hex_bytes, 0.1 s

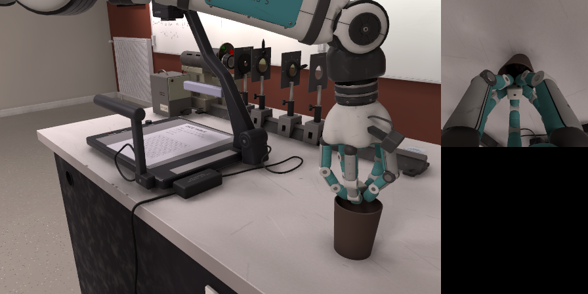R 217 269 513, 14 99 0, -66 9 75, 22, tips 0 -17 146, 16 -5 146, 11 16 146, -12 17 147, -18 -5 146. Camera 379, -1 35 94, 100 2 0

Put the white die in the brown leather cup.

8027FD82480C7F77FFF478067CE81E8417CF82D84284883B7BB85C84D7A77D6845
